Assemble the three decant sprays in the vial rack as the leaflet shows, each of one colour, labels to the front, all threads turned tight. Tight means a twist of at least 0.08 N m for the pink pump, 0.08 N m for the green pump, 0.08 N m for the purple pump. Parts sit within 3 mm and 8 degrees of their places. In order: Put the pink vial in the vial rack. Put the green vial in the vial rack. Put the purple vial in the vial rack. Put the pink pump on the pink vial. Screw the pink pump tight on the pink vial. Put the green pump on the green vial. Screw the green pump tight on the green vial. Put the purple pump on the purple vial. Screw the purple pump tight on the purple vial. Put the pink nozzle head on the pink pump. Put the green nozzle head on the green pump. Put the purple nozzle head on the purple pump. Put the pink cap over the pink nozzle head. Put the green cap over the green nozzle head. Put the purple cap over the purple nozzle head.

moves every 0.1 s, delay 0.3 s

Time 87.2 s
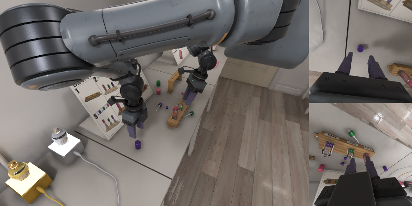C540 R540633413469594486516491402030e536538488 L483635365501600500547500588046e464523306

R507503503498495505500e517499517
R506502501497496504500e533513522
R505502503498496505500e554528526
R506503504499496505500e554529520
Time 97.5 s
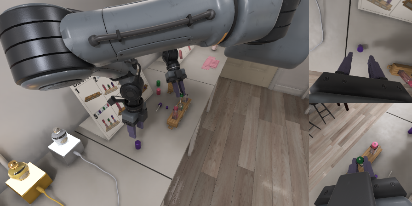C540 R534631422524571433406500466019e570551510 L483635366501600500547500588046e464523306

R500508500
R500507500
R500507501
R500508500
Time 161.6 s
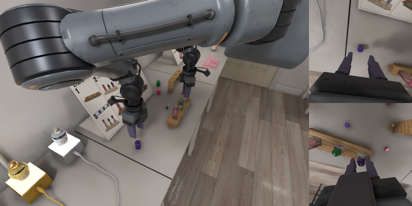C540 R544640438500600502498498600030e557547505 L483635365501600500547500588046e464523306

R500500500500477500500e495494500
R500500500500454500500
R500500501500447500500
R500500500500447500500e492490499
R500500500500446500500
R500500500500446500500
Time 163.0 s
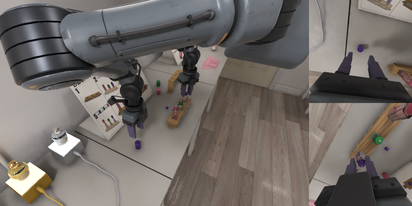C540 R543640438499600499410498457030e549536503 L483635366501600500547500588046e464523306

R500500500500446500500
R500500500500446500500e502502501
R500500500500446500500
R501500500500446500500e498498498
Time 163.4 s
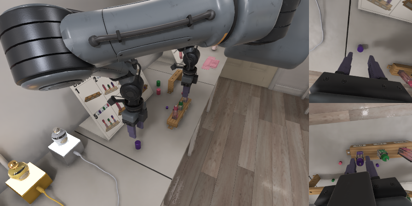C540 R543640437500600498470498405030e546533502 L483635365501600500547500588046e464523306

R500500500500446500500e501502500
R500500500500447500500
R500500500500447500500e500499501
R499500500500450500500e502501503
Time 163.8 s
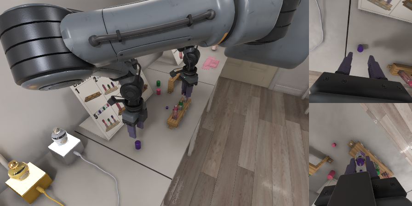C540 R544640437501600499550498413030e545532502 L483635365501600500547500588046e464523306

R500500501500469500500
R500500500500489500500
hold
hold
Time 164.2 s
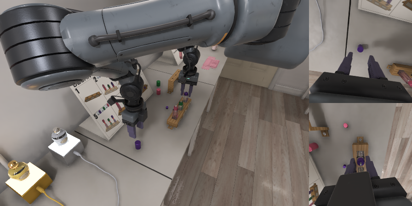C540 R544640437502600500597498475030e546533502 L483635365501600500547500588046e464523306

R500500501500500500496
hold
R500500500500500500496
hold
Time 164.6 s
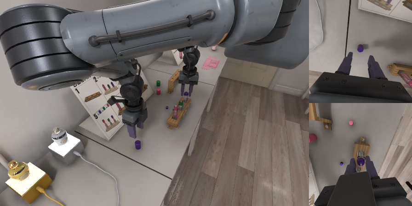C540 R544640437502600500599498485030e546533502 L483635365501600500547500588046e464523306

hold
R500500500500501500496
hold
R500500500500500500496
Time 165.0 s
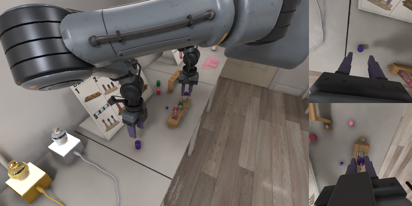C540 R544640437502600500599498485026e546533502 L483635365501600500547500588046e464523306

hold
R500500500500500500496
hold
R500500500500500500496
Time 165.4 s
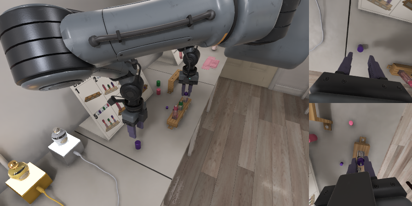C540 R544640437502600500599498485022e546533502 L483635365501600500547500588046e464523306

hold
R500500500500500500496
R500500500500500500505
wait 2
R500500500500521500500
R500500500500542500500
R500500500500549500500
R500500500500550500500
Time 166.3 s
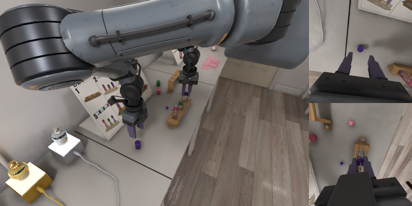C540 R544640437502600500598499480019e546533502 L483635365501600500547500588046e464523306

R500500500500550500500
R500500500500550500500
R500500500500550500500e507508503
R500501500499550500500
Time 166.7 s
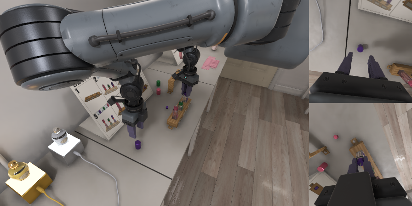C540 R543640437501600499558499419019e550537504 L483635365501600500547500588046e464523306

R500501500500550500500
R500500499500547500500
R500500499500529500500
R500500499500510500500
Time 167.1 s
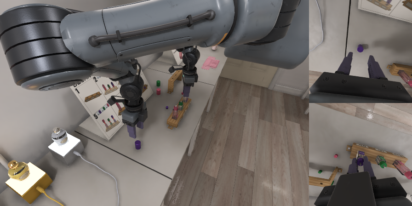C540 R543640438500600498485498401019e554542505 L483635366501600500547500588046e464523306

hold
hold
R500500499499507500500e500498501
R501500499499514500500
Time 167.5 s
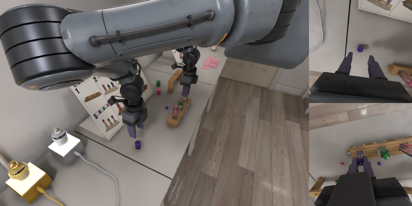C540 R543640438500600499452499412019e555544505 L483635366501600500547500588046e464523306

R501500499500516500500
R501500499500515500500
R500500499499510500500
hold
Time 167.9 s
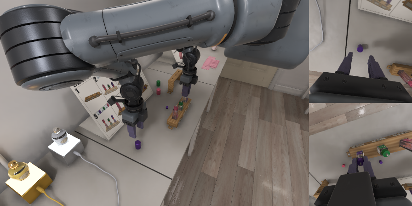C540 R543640438499600499441498419019e555544506 L483635366501600500547500588046e464523306

hold
R500500500500500500500
R500500500500500500515
R500500500500500500510
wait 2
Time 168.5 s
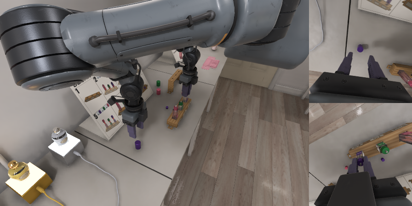C540 R543640438499600498432498427019e556545506 L483635366501600500547500588046e464523306

hold
hold
hold
hold
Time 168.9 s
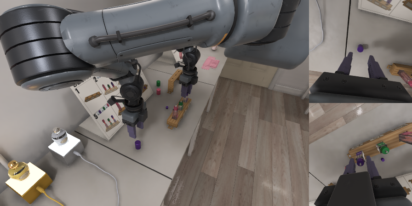C540 R543640438499600498432498427032e556545506 L483635365501600500547500588046e464523306

hold
R500497500
R500492500
R500487500
R501483501500501500500e493484501
R501483504500507500500e492477503
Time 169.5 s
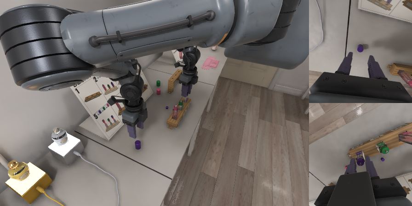C540 R543639438499600498432498427029e556545506 L483635365501600500547500588046e464523306

R500486508500512500500e498480506
R500492511500515499500e507491508
R501497512500517499500
R501500512500517500500
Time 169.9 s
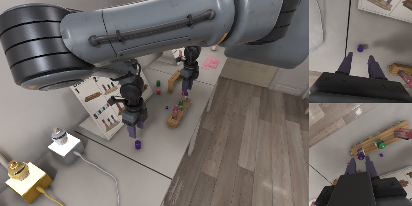C540 R543632439498600498427498432029e554538507 L483635365501600500547500588046e464523306

R500501512500517500500
R500501512500517500500
R501502512500517500500
R501502512500517500500
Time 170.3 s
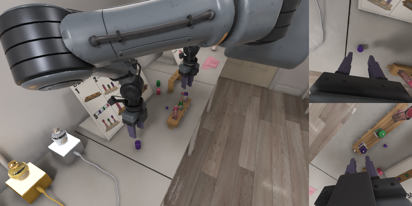C540 R544631445499600499412498452029e559536511 L483635365501600500547500588046e464523306

R500502512500517500500
R500502511500516500500
R501502511500517500500
R501501512500517500500
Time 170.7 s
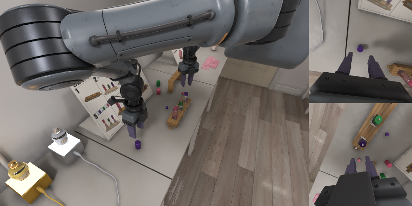C540 R544632450498600499403498477029e565536514 L483635365501600500547500588046e464523306

R500501513500517500500e511496505
R500501512500517500500e510495505
R500501512500517500500
R501502512500517500500
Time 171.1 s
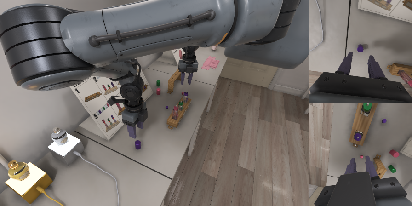C540 R544632455498600499400498503029e571535517 L483635365501600500547500588046e464523306

R500503511500516500500
R500507511500516500500
R500512510500516500500
R500519506500513500500
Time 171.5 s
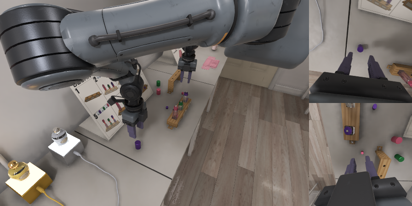C540 R545633461498600500404498529029e576534520 L483635366501600500547500588046e464523306

R500524503501509500500
R499526501500506500500
R499526500500505500500
R500523501500505500500
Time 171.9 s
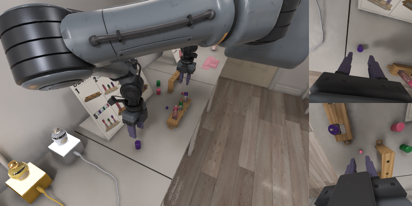C540 R545640464498600500413499549029e580537520 L483635366501600500547500588046e464523306

R501518500500504501500
R501513500500503501500
R500509500500502500500
R499504500
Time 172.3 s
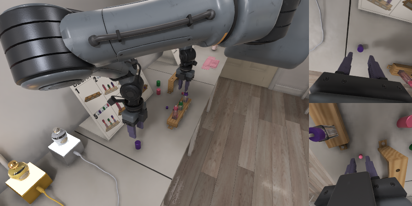C540 R544651464499600500417499556029e580543518 L483635365501600500547500588046e464523306

hold
hold
R500502500
R500503500
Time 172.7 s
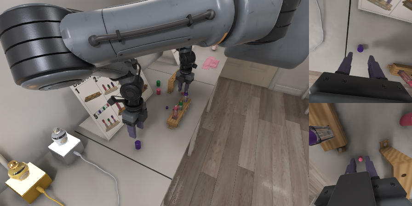C540 R545654464498600501418498558029e580545517 L483635365501600500547500588046e464523306

R500505499
R500506499
R500506500
R500506501
R500505500
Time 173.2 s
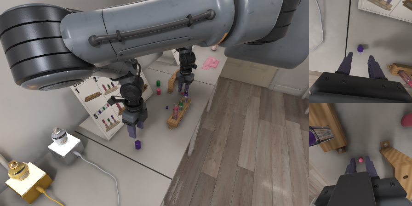C540 R545655464498600501418498558029e580546517 L483635366501600500547500588046e464523306

R500503499
R500502500
hold
hold
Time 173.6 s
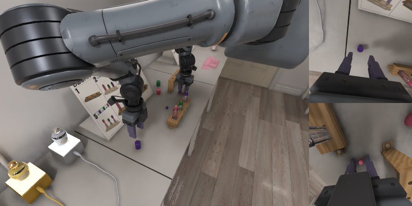C540 R545658464498600501418498558029e580547516 L483635365501600500547500588046e464523306

hold
R501500500500500500493
hold
R500500500
hold
R500500500500500500493
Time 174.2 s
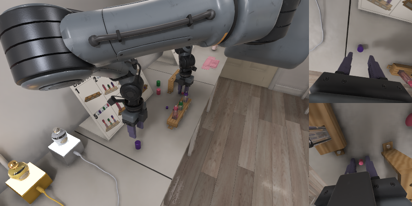C540 R545658464498600501418498558029e580548516 L483635365501600500547500588046e464523306

hold
R500500500500500500494
hold
R500500500500500500495
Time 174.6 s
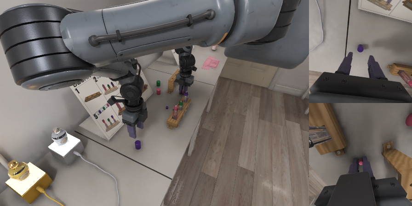C540 R545658464498600501418498558015e580548516 L483635365501600500547500588046e464523306

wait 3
R500496500
R500491500
R500486501
R500481501
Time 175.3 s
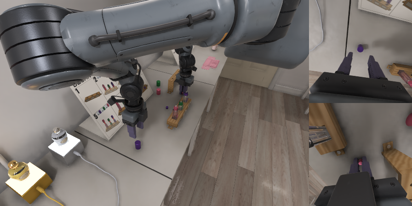C540 R545658464498600501418498558012e580548516 L483635365501600500547500588046e464523306

R499476501
R500472500
R501467500
R500465499
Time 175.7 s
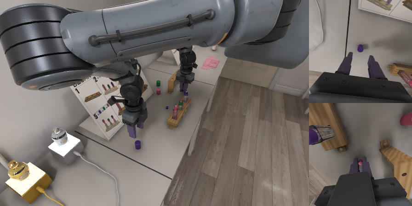C540 R545652464498600501418498558012e581545518 L483635365501600500547500588046e464523306

R498466493500502500500e491484502
R495470485500505499500e480486499
R491480476500508499500e465489491
R488490468500510500500e453489484
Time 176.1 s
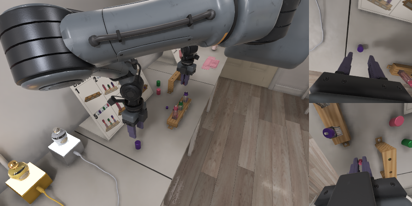C540 R545638464498600501418498558012e582538520 L483635366501600500547500588046e464523306

R488495465500511500500e451492479
R489497465500512500500e453494474
R489497465500512500500e456494472
R489496464500511500500e460496471
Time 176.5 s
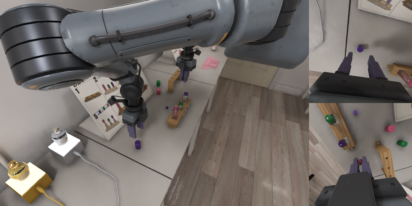C540 R541629454498600501425498567012e568533517 L483635366501600500547500588046e464523306

R489496463499511499500e462494468
R488497464499512500500e466494468
R488497464500512500500e468496465
R489497463500512500500e469492462
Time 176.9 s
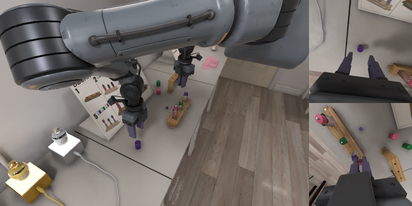C540 R536627439498600502438498579012e548530505 L483635366501600500547500588046e464523307

R490496465500511500500e475495464
R490496467500511500500e481500469
R490498469499511500500
R491501473499509500500
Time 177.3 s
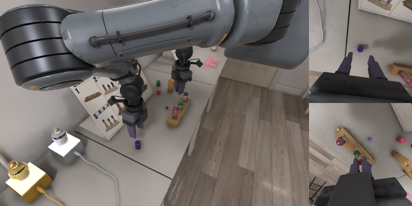C540 R531626422499600502454498589012e533527489 L483635365501600499547500588046e464523306

R494506480500506500500
R496510487500504501500
R498511494
R500509499
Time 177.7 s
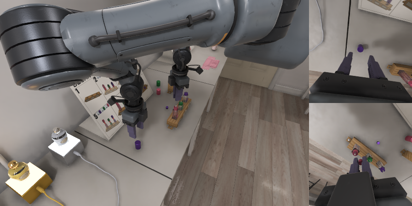C540 R527625409499600501468499595012e527529476 L483635365501600499547500588046e464523306

R500505501500500500500
R500502500
hold
hold
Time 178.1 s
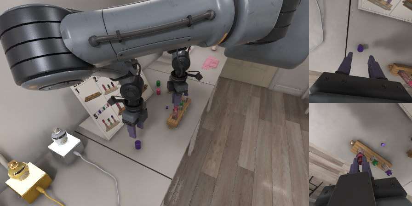C540 R526629405499600501472498596012e526533473 L483635365501600500547500588046e464523306

R500501501
R501502500
R501503499
R500503499
R500503500
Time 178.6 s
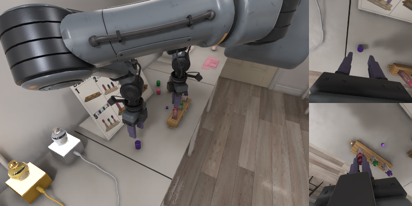C540 R526630405499600501472498596012e526533473 L483635365501600500547500588046e464523306

R500502500
hold
hold
hold
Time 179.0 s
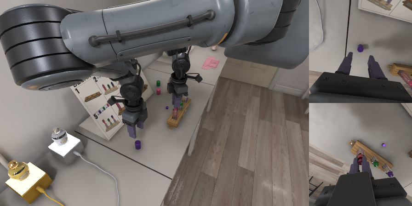C540 R526631405499600501472498596012e526534472 L483635365501600500547500588046e464523306

R501501500
R501502500
R500502500
R500502500
R500502500
R500502500
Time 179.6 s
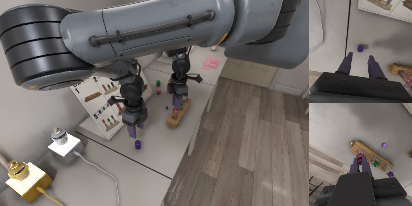C540 R527632405499600501472498596012e526534472 L483635365501600500547500588046e464523306

R500502500
R500502500
R500503500
hold
